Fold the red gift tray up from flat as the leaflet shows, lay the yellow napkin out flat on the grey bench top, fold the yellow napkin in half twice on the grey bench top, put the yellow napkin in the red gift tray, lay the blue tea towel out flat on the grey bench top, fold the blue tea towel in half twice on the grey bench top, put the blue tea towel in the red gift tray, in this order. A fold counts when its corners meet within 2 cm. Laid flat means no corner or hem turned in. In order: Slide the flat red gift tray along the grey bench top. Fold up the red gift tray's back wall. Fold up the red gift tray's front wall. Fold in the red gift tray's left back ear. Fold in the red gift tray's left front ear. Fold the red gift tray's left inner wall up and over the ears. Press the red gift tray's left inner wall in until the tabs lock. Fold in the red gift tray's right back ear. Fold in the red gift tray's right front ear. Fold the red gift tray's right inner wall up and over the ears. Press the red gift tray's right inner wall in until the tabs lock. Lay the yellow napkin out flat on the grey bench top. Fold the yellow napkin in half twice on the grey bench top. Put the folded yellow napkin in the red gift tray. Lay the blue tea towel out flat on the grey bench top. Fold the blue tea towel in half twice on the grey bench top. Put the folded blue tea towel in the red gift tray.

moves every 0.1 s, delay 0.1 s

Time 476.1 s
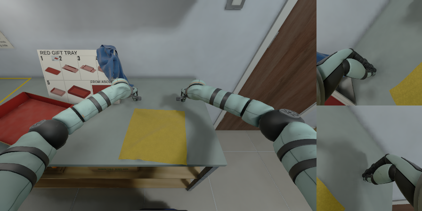C547 R540629376501600507493493599000t511538604i518542606m503541605e587570292 L470628378501600506485506401000t511462604i518459605m503458606e423579291 E500536

Lt503489496i499507497
Rt502506498i499494498m500498499 Lt502494498i499504498m500503498
Rt502510496i498492497m500496498 Li499504498
Lt503490496i499507497m501504498
Rt502505498i499495498m500498499 Lt504487495i499510496m501506497
hold
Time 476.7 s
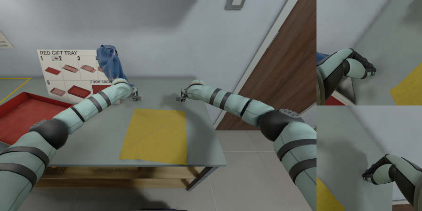C547 R540629376501600507493493599000t511539604i517542605m503541605e587570292 L470628378501600506485506401000t511460603i518459605m503458605e423579291 E500536

Rt503504499i500496499 Lt503489496i498508497m500505498
Rt503507498i500496499m501498499 Lt501503501i498498501m500501500
Lt501504501
Rt502506499i499496499 Lt502502500i499500500
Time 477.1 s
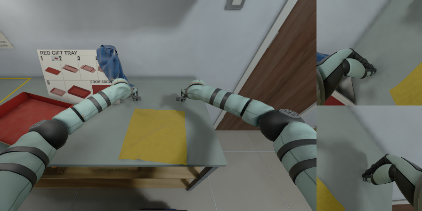C547 R540629376501600507493493599000t511538604i518541605m503541605e587570292 L470628378501600506485506401000t510462604i518459605m503457606e423579291 E500536

Rt502504499i499497499m500499499 Lt503498499i500502499m500502498
Rt502503499 Lt503493498i500505498m500504498
Rt502504499 Lt504487495i499509496m501506497
Rt502505498i500495498m500498499 Lt504483493i498511495m501507497
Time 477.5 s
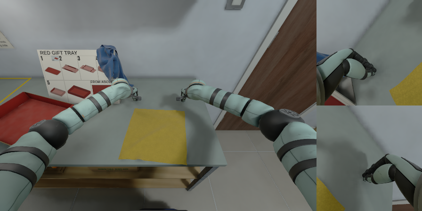C547 R540629376501600507493493599000t511538604i518542606m503542605e587570292 L470628378501600506485506401000t511460603i518460605m503458606e423579291 E500536

Rt502506498 Lt504489496i499507497m501505497
Ri499495498 Lt503491496
Rt502510496i498492497m501496498 Lt501505501i498496501m500501499
Lt501504501
